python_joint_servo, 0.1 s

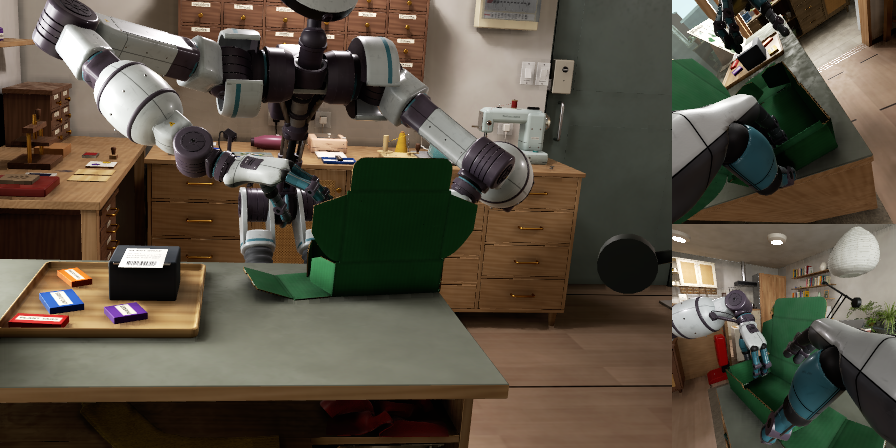R joints 145 59 -143 114 42 17 80, 672 -136 1006, -3 69 -72, 79 46 41, 109, tips 21 -7 153, 30 122 155, 6 122 155. L joints 80 34 -45 89 86 -83 -48, 748 104 897, 0 0 -100, -2 100 0, 24, tips 21 -36 153, 30 -80 155, 6 -81 154. Torso joints 435. Base. Camera 2173 -510 1361, -93 27 -24, 27 96 6
right.servo_j([2.539, 1.031, -2.492, 1.990, 0.741, 0.301, 1.395])
right.gripper.move(0.109)
right.move_thumb(0.021, -0.007, 0.153)
right.move_index(0.030, 0.122, 0.155)
right.move_middle(0.006, 0.122, 0.155)
left.servo_j([1.390, 0.594, -0.794, 1.560, 1.497, -1.454, -0.842])
left.gripper.move(0.024)
left.move_thumb(0.021, -0.036, 0.153)
left.move_index(0.030, -0.080, 0.155)
left.move_middle(0.006, -0.081, 0.154)
torso.move(0.435)
base.move(0.000, 0.000, 0.000)

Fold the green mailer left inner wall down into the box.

right.servo_j([2.587, 1.025, -2.575, 1.929, 0.595, 0.382, 1.692])
right.gripper.move(0.119)
right.move_thumb(0.021, -0.013, 0.152)
right.move_index(0.030, 0.129, 0.154)
right.move_middle(0.006, 0.131, 0.155)
left.servo_j([1.390, 0.594, -0.795, 1.560, 1.496, -1.454, -0.842])
left.gripper.move(0.023)
left.move_thumb(0.021, -0.036, 0.152)
left.move_index(0.030, -0.079, 0.154)
left.move_middle(0.006, -0.080, 0.154)
